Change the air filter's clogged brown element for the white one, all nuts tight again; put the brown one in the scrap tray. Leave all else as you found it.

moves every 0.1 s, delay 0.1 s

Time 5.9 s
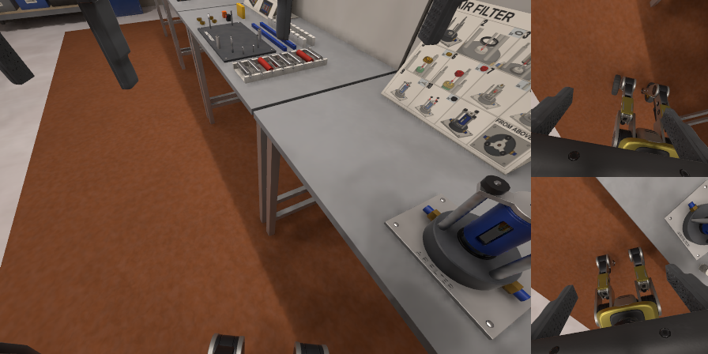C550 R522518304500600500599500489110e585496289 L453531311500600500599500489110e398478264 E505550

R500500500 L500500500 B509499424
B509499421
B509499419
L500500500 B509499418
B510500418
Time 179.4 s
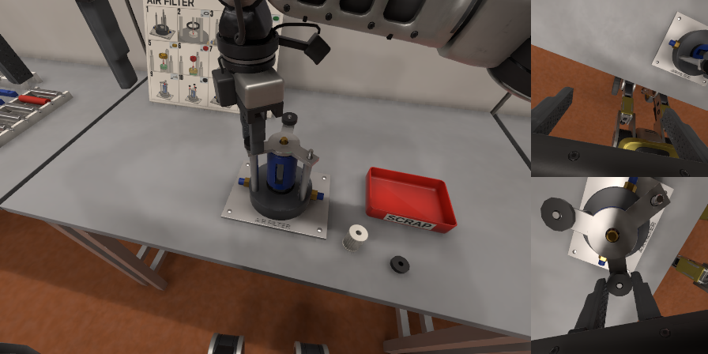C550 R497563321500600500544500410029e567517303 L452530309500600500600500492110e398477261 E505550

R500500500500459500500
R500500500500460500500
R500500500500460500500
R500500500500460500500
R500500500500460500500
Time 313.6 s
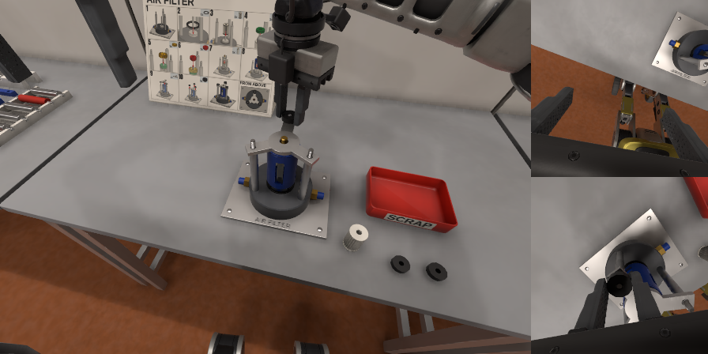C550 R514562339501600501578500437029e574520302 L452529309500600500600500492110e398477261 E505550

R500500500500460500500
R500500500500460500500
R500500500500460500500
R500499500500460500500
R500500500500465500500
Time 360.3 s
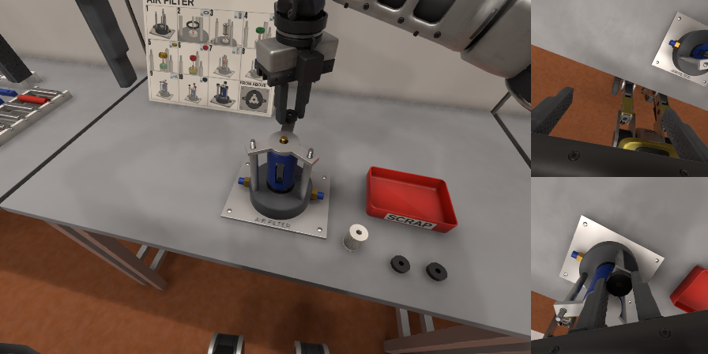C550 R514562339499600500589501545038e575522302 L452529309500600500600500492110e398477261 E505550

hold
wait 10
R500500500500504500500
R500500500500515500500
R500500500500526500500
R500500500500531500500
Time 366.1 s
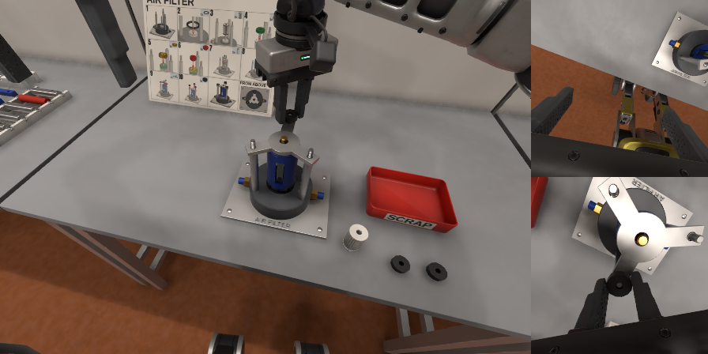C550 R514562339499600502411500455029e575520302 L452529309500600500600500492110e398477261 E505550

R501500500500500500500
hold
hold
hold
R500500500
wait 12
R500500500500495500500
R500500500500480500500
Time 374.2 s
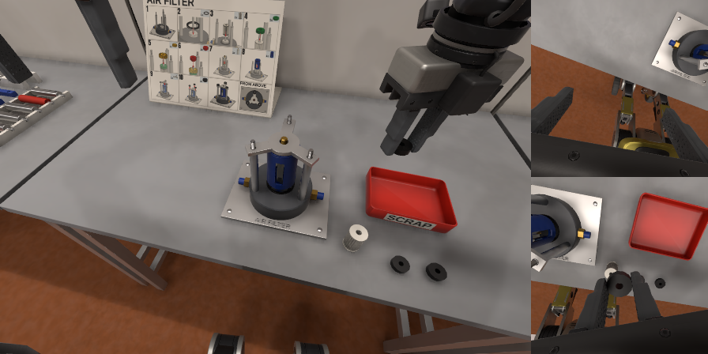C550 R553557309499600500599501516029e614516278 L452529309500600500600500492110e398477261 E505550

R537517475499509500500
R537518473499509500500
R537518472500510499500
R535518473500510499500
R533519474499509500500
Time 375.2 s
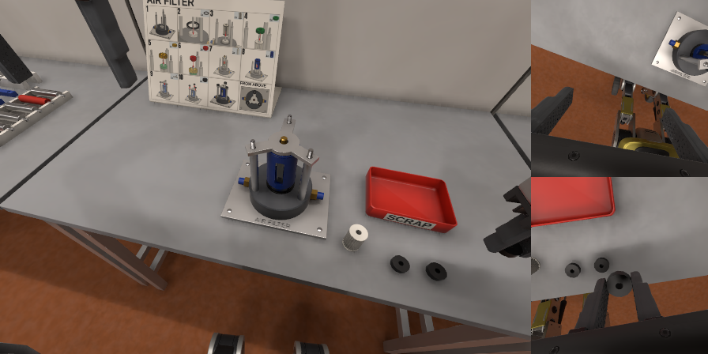C550 R589580282499600500598501481029e633528227 L452529309500600500600500492110e398478261 E505550

R509535491
R504532496500500500500
R502528499
R501524500
R501519500
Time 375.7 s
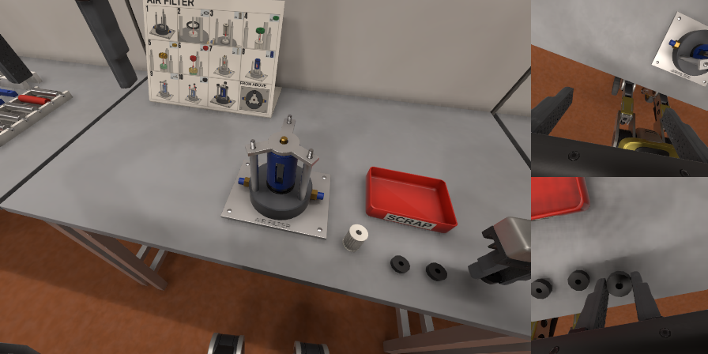C550 R593597279500600500598500478029e632528220 L452529309500600500600500492110e398477261 E505550

R500513500
R499508501
R500504500
R500501500
hold
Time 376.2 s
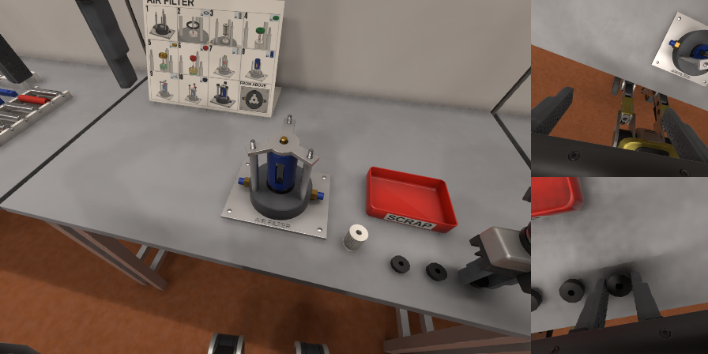C550 R593602279500600500598500478029e633529222 L452529309500600500600500492110e398477261 E505550

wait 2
R500501500
R500502500
R499503500
R499503501
hold
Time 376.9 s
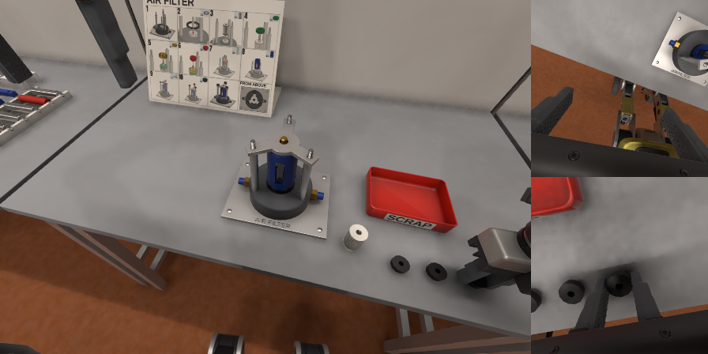C550 R593603279500600500598500478029e633529222 L452529309500600500600500492110e398477261 E505550

R500502500
R500502500
R500503500
hold
R500500500
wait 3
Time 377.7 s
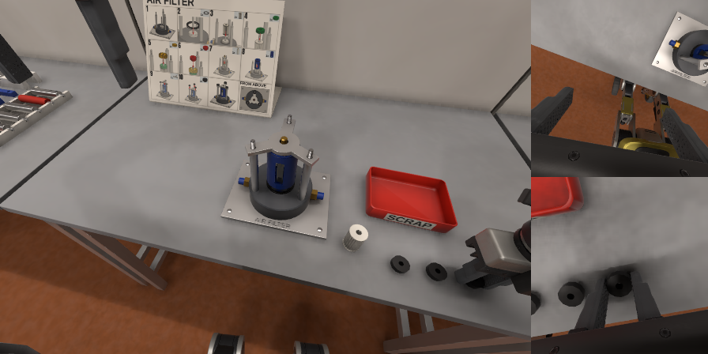C550 R592604280500600500598500478029e633529223 L452529309500600500600500492110e398477261 E505550

hold
hold
R500500499500500500515
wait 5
R500496501
R501492501
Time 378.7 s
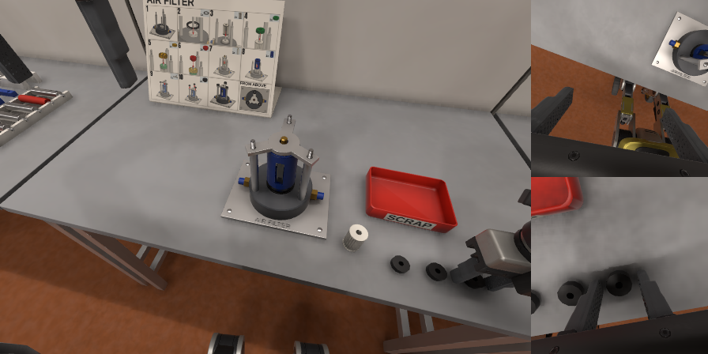C550 R592604279500600500598500478044e633529223 L452529309500600500600500492110e398477261 E505550

R500486501
R500482501
R499477500
R499473500
R499467501
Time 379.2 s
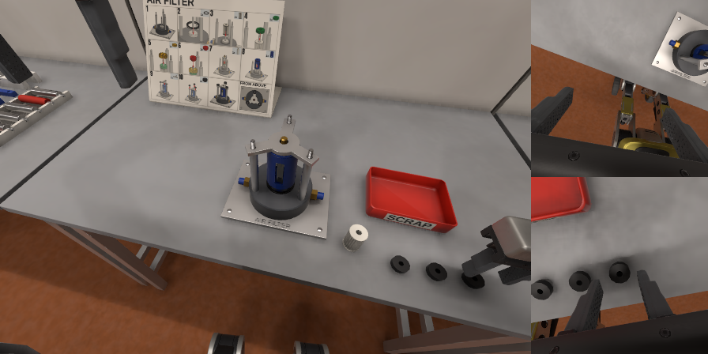C550 R592594280500600500598500478044e632528221 L452529309500600500600500492110e398477261 E505550

R498462502
R496457503
R493454503
R489454505499501500500
R485455509
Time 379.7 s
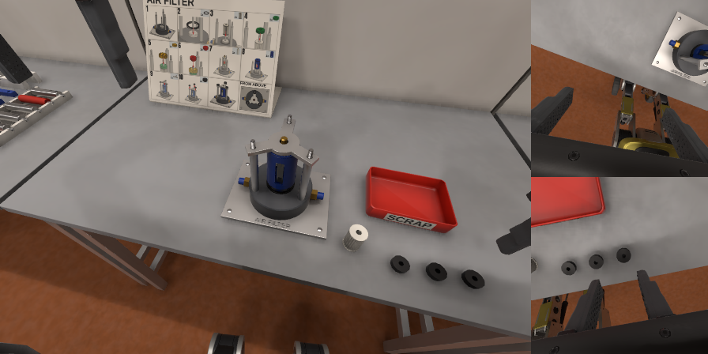C550 R590572281500600501597500478044e633528222 L452529309500600500600500492110e398477261 E505550

R480461515
R475469519
R468476523e492488553
R462482525
R459487526
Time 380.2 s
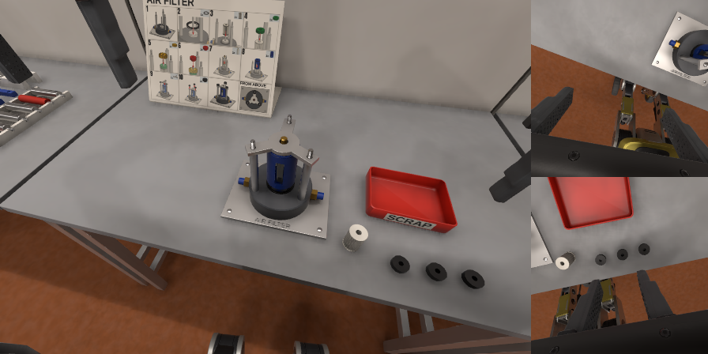C550 R579555289500600500597500477044e631524245 L452529309500600500600500492110e398477261 E505550

R458491526
R459495525e475487545
R459497523e476482536
R459498522
R458499523
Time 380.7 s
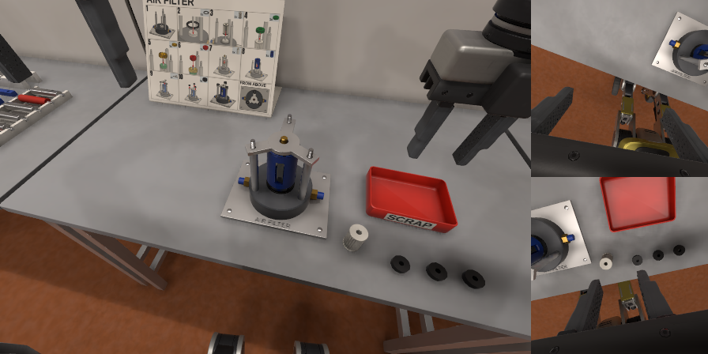C550 R554550303500600499597499477044e618516272 L452529309500600500600500492110e398477261 E505550

R459501524e467492532
R460501524
R459501524501500501500
R458501525
R461501524
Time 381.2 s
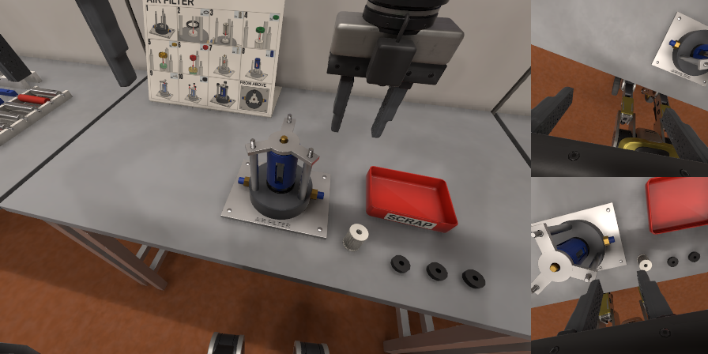C550 R532550316500600499597500477044e600511289 L452529309500600500600500492110e398477261 E505550

R465501521
R468502519
R471504517
R478509513
R486514509
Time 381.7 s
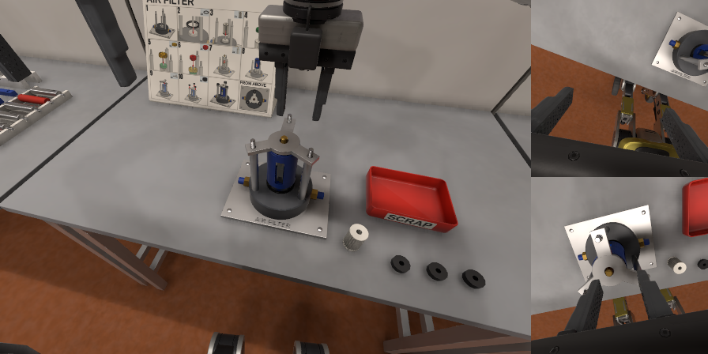C550 R514552326500600499597500477044e581511299 L452529309500600500600500492110e398477261 E505550

R494514505
R497512502
hold
R500502500
hold
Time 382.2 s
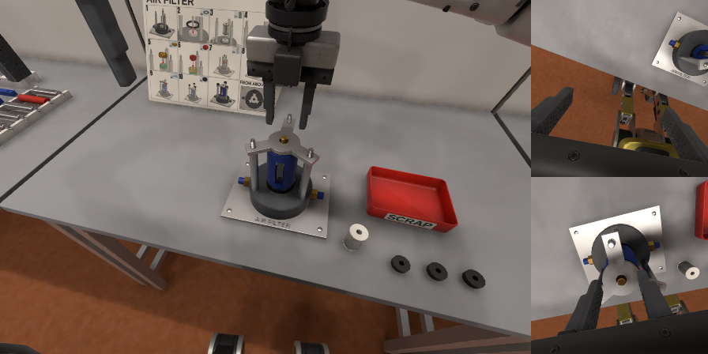C550 R511557328500600500597500477044e577514300 L452529309500600500600500492110e398477261 E505550

hold
R500501499500500500524
R500502499
R500503499e501498499
R500504498
R500504498
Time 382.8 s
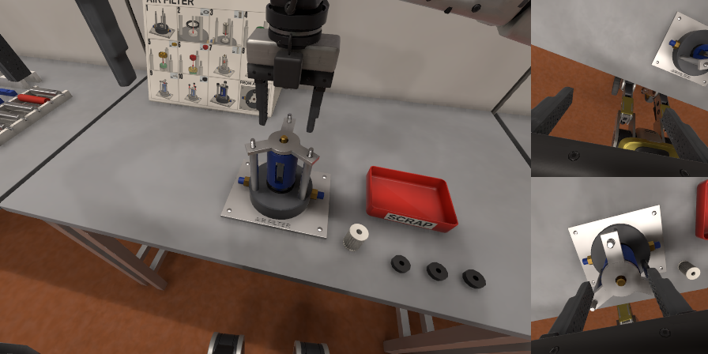C550 R511558328500600500597500477068e577513300 L452529309500600500600500492110e398477261 E505550

R500504499
R500506499
R500507498
R500507498
R500506499
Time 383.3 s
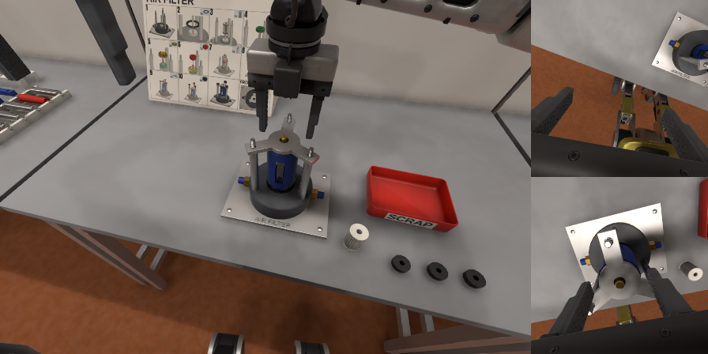C550 R511561327500600500597500477068e578514300 L452529309500600500600500492110e398477261 E505550

R500506499
R500505499
R500503499
R500502499
R500502499
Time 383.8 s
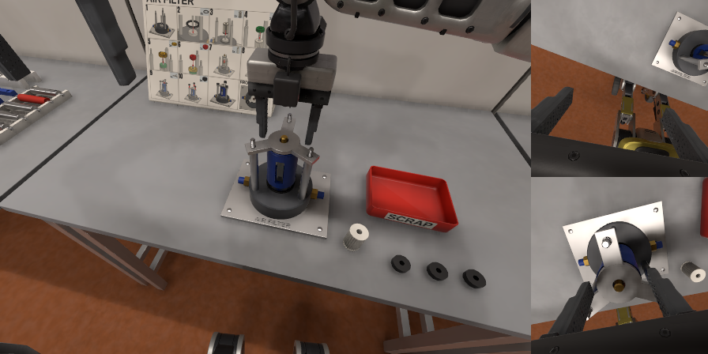C550 R511563326500600500597500477068e578516300 L452529309500600500600500492110e398477261 E505550

R500502500
R500501500500499500500
hold
hold
R500502501500500500493
R499503501
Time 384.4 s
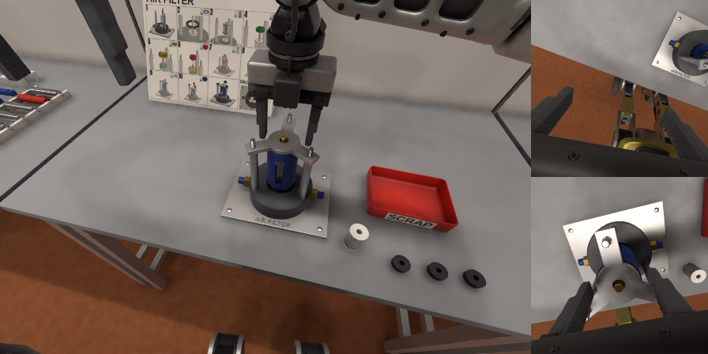C550 R511564326499600500598501478068e579516300 L452529309500600500600500492110e398477261 E505550

R499504502
hold
hold
R499504501500500499480
hold
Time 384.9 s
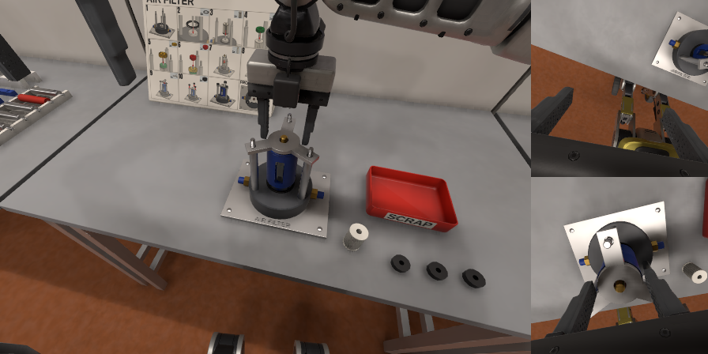C550 R511564327499600500598501478050e578516301 L452529309500600500600500492110e398477261 E505550

R497505500
hold
hold
hold
R498503500500500500531
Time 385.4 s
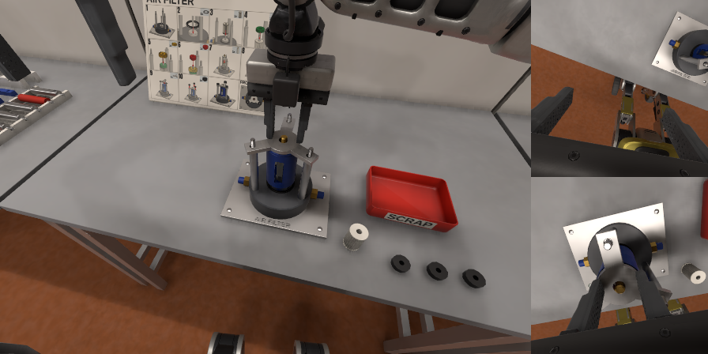C550 R511564327500600500598500478041e578516301 L452529309500600500600500492110e398477261 E505550

R498502500
R498501500
R499498501
R500496500
hold
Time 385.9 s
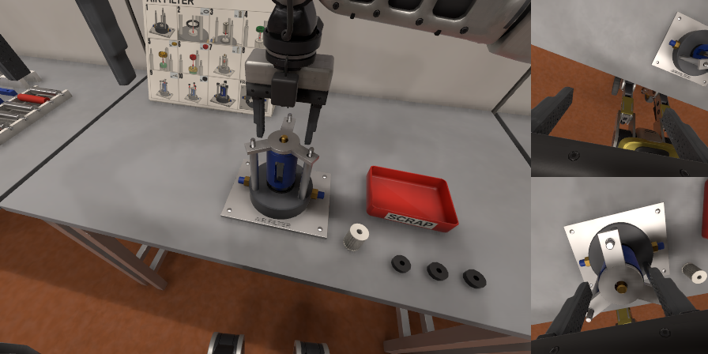C550 R511563327500600500598500478072e577516301 L452529309500600500600500492110e398477261 E505550

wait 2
R501501501
R501502501
R500503501
R500503501
hold
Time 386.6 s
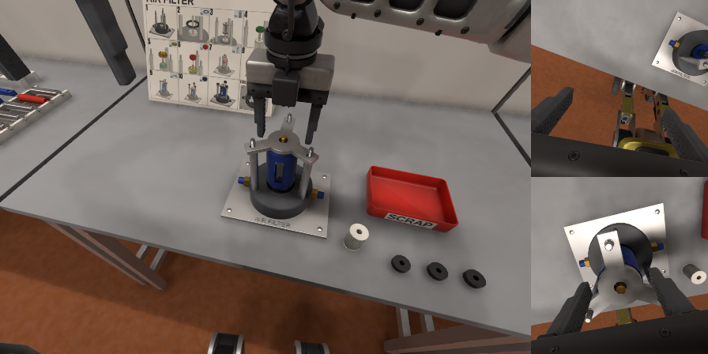C550 R511564327500600500598500478072e578516301 L452529309500600500600500492110e398477261 E505550

R500502500
hold
R500501500
hold
hold
R500500500500500500468
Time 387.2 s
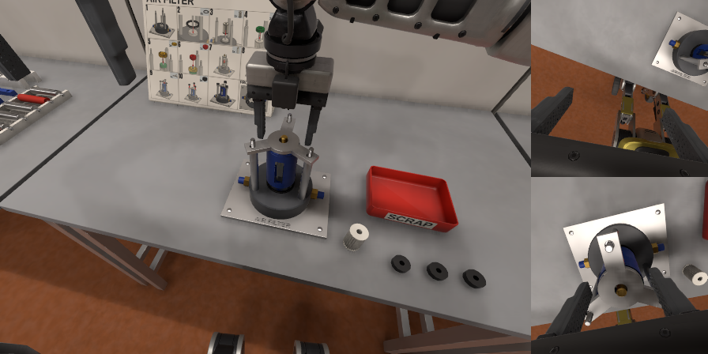C550 R511565327500600500598500478072e578516301 L452529309500600500600500492110e398477261 E505550

hold
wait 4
R500499500
R500498501
R500496501
R499495501
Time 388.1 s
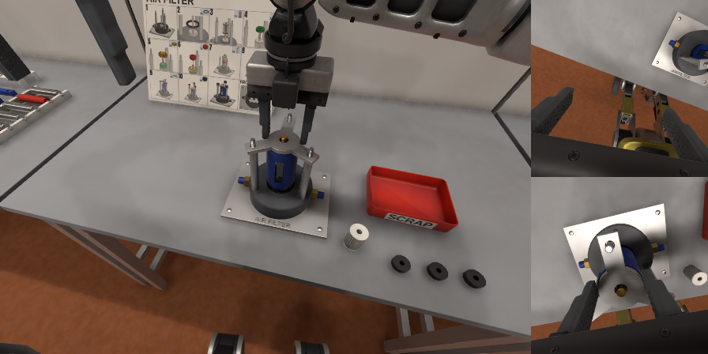C550 R511564327500600500598500478055e578516301 L452529309500600500600500492110e398477261 E505550

R499494501
R500494501
R500494501
R500494501
R500494501
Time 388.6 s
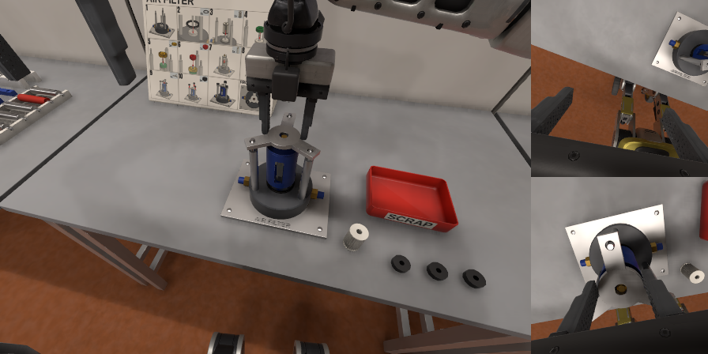C550 R511562328500600500598500478055e577515300 L452529309500600500600500492110e398477261 E505550

R500494501
R500494501
R500494501
R500496501
R500498500
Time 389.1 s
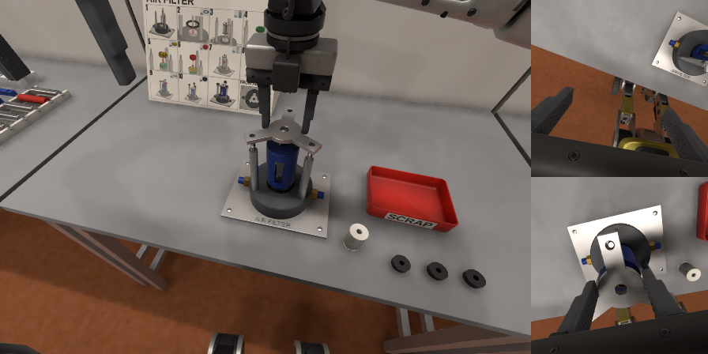C550 R511559328500600500598500478055e577513300 L452529309500600500600500492110e398477261 E505550

hold
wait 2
R500496500
R501492500
R503488499
R507486499
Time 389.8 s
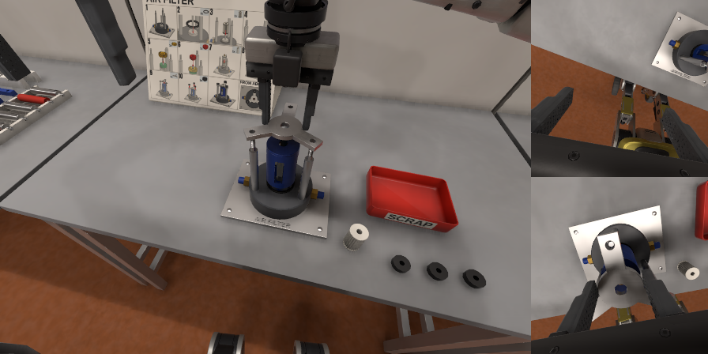C550 R511557328500600500598500478055e577512300 L452529309500600500600500492110e398477261 E505550

R516490497
R525497494
R533502492
R539503491
R543503491499501500500
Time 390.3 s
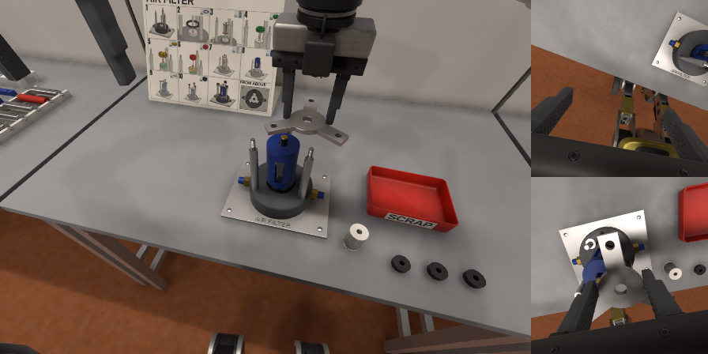C550 R521553326500600501598500478055e586512297 L452529309500600500600500492110e398477261 E505550

R546503491e539504478
R548504492
R548504494
R547505494
R546506493
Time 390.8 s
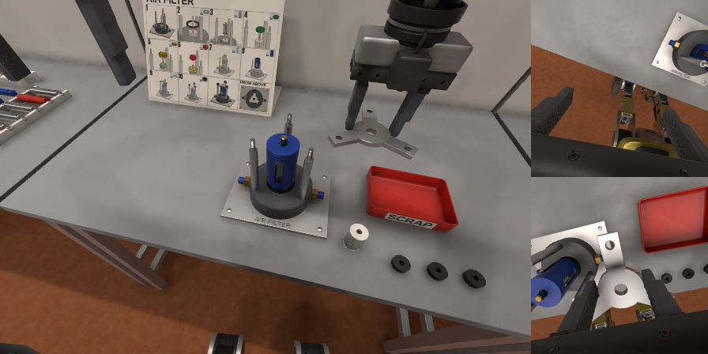C550 R544555322500600500597500477055e607515285 L452529309500600500600500492110e398477261 E505550

R546508491
R546509490
R545511491e524506466
R543512492
R543514493
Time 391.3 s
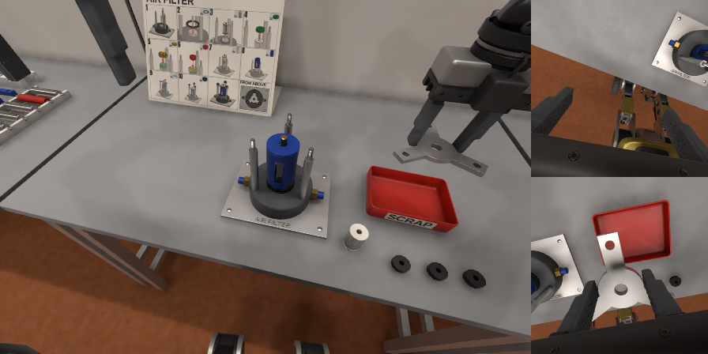C550 R571560317500600500597500477055e622520268 L452529309500600500600500492110e398477261 E505550

R544515493
R545516492
R544517491
R544518491
R545519491
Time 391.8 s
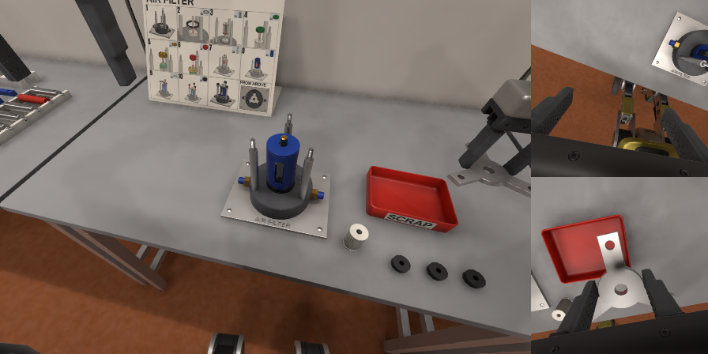C550 R595569313500600500597500477055e630525251 L452529309500600500600500492110e398477261 E505550

R544521492
R541524492
R534529494
R525533496
R515534498
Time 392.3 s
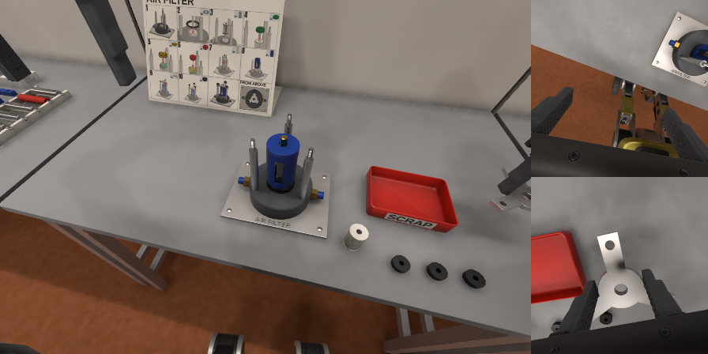C550 R617582308500600500597500477055e632529238 L452529309500600500600500492110e398477261 E505550

R506532499
R502529499
R499524500
R499519500e500499503
R500514500
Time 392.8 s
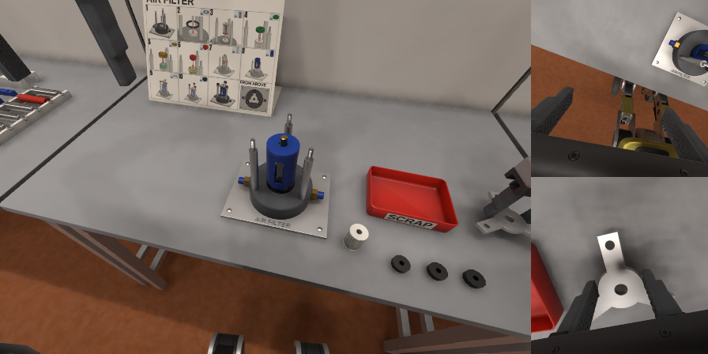C550 R621598308500600500597500477055e632531238 L452529309500600500600500492110e398477261 E505550

R500507499
hold
R500499500
hold
hold
R500500500
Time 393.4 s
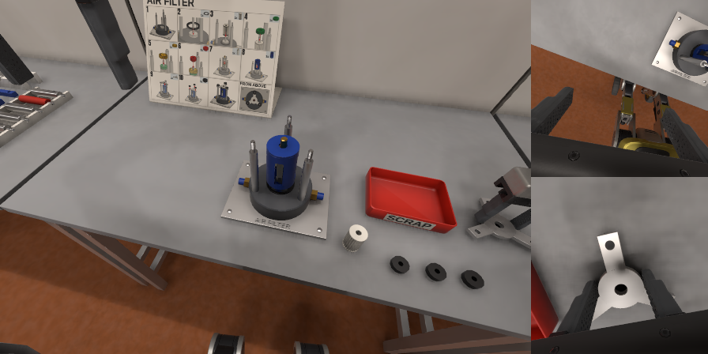C550 R621603308500600500597500477055e632531238 L452530309500600500600500492110e398478261 E505550

R500501501
R500502501
R500502500
R500502500
R500502501
R500502501
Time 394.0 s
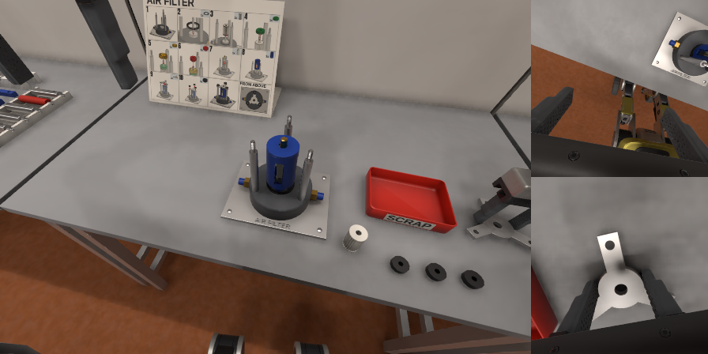C550 R621604308500600500597500477055e632532239 L452530309500600500600500492110e398478261 E505550

R500502501
R500502500
R500500500
hold
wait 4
R500500500500500500515
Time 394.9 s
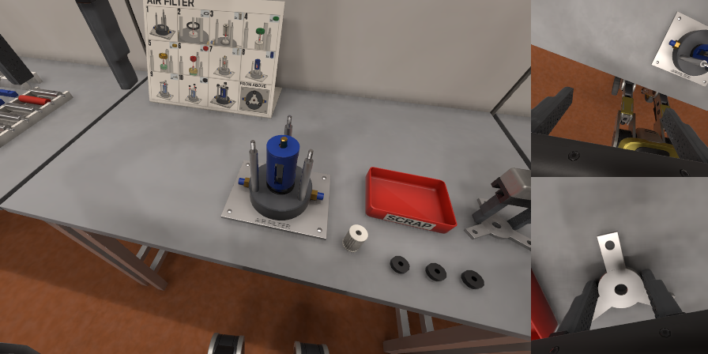C550 R621604308500600500597500477055e632532239 L452530309500600500600500492110e398478261 E505550

hold
hold
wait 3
R500496499
R500492499
R500487500
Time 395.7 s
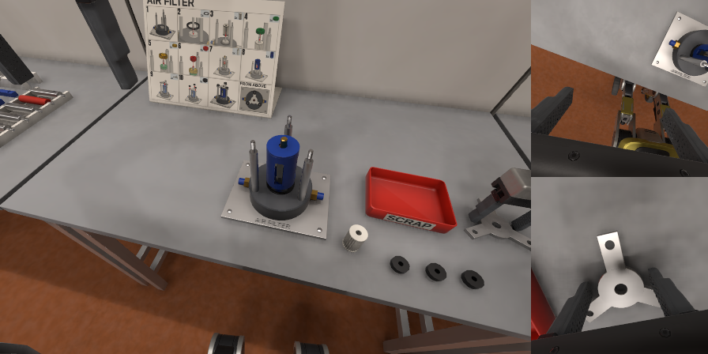C550 R621604308500600500597500477070e632532239 L452530309500600500600500492110e398478261 E505550

R500483501
R499477501
R499473500
R498466499
R496460499
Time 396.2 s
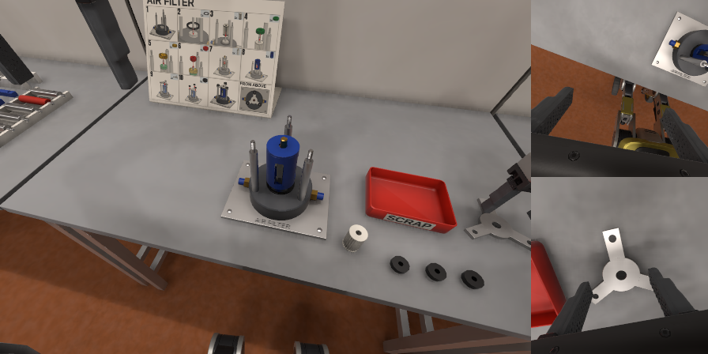C550 R621593308500600500597500477070e633530237 L452530309500600500600500492110e398478261 E505550

R494456502
R491456504
R485457503
R479459502
R472463502
